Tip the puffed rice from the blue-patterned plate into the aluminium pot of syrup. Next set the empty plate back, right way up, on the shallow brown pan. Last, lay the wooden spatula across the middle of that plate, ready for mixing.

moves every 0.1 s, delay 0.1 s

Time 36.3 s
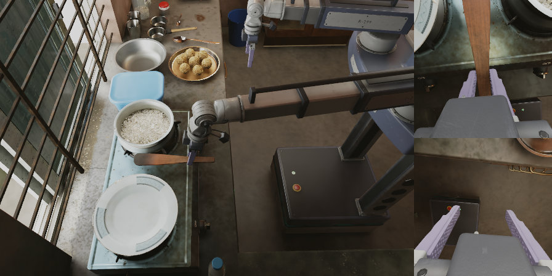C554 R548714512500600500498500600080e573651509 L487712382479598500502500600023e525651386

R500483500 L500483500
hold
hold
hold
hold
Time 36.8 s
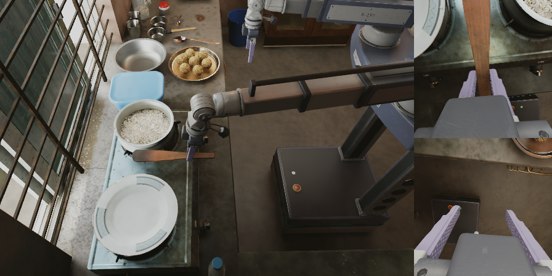C554 R548710512500600500498500600080e573647509 L487709382480598500502500600023e524647386

hold
L495499491
L489499480
L480499466500499501500
L474499458500498501500
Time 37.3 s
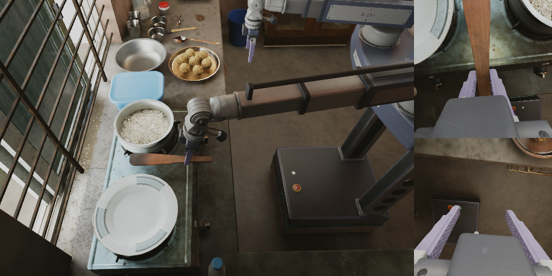C554 R548710512500600500498500600080e573647509 L481708373480598500501500600023e520647380

L471499452
L471499452500498500500
L471499452499498501500
L471499453499498501500
L473499456
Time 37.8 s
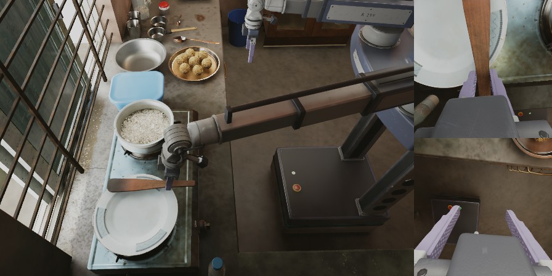C554 R548710512500600500498500600080e573647509 L466708349480598499498500600023e505647359

L476499461500498501500
L481499469
L487498477
L494499488
hold
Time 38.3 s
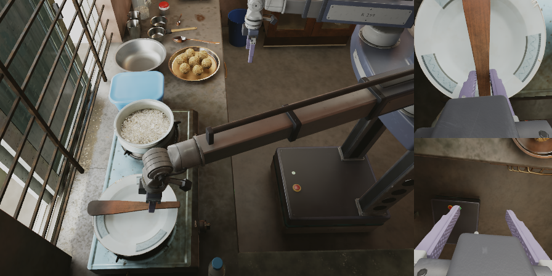C554 R548710512500600500498500600080e573647509 L459708337479598499496500600023e496647346

L501499500
hold
L500499500
R501501500 L500501500
R501507501e500508500 L500507500e499508500
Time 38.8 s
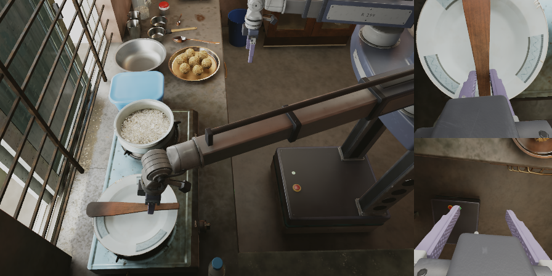C554 R548710512500600500498500600080e573647509 L459709337479598499496500600023e496647346

R501514501e500514500 L501513500e500514500
R500515501e500516500 L501515500e500516500
R500510500 L501510500
hold
hold
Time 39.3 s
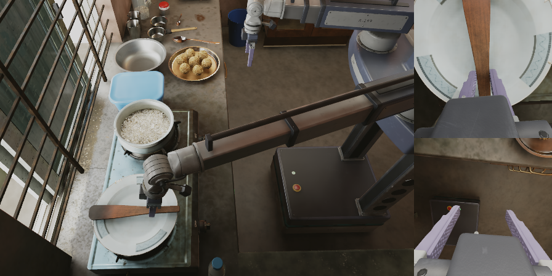C554 R548715512500600500498500600080e573653509 L459714337479598499496500600023e496653346

R501499500
hold
hold
L500499501500500500528
hold
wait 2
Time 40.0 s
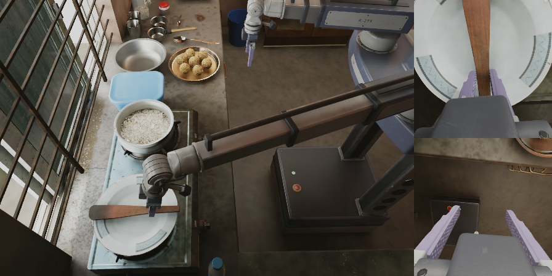C554 R548715512500600500498500600080e573653509 L459714337479598499496500600036e496653346

hold
hold
L501499500
hold
L501498500500500501500
L501497500500500504500
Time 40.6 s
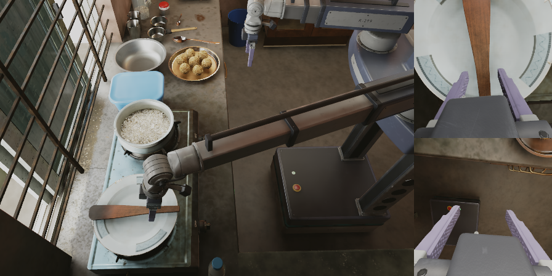C554 R548715512500600500498500600080e573653509 L459714337478598499496500600051e496653346

L502494501500500509500
L503489500499500515500
L504485500499500519500
L505481500499500521500
L506478500499500521500
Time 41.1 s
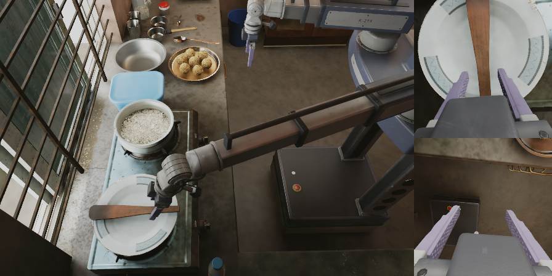C554 R548715512500600500498500600080e573653509 L460709337456590498496500600051e511653347

L508475500499500521500
L510471501500500521500
L513469502500500521500
L514468502499500520500
L512472501499500516500
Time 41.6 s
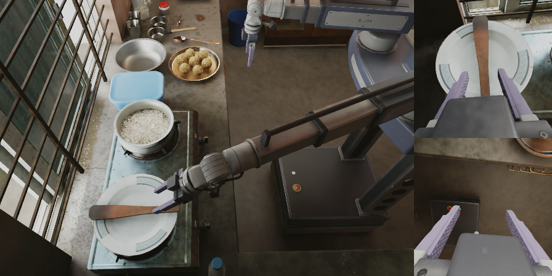C554 R548715512500600500498500600080e573653509 L465696337427568497496500600051e534653349

L509479501499500512500
L505487501500500507500
hold
L500498500
hold
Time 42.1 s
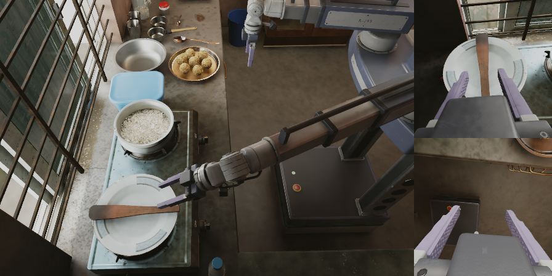C554 R548715512500600500498500600080e573653509 L468690337420560497496500600051e541653350

hold
hold
hold
hold
hold
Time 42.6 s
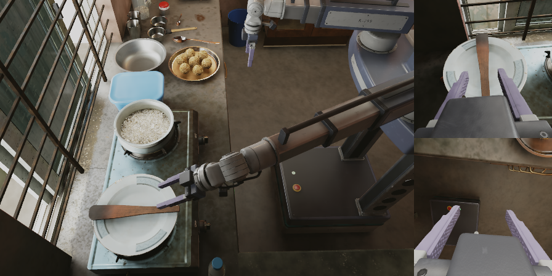C554 R548715512500600500498500600080e573653509 L468690337420560497496500600051e541653350

hold
hold
hold
hold
hold
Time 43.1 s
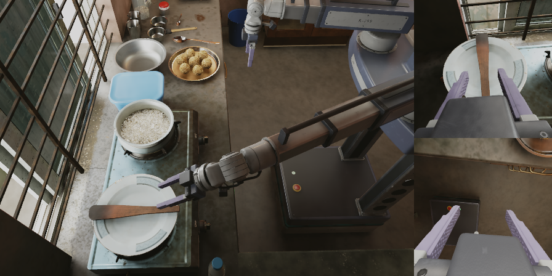C554 R548715512500600500498500600080e573653509 L468690337420560497496500600051e541653350

done
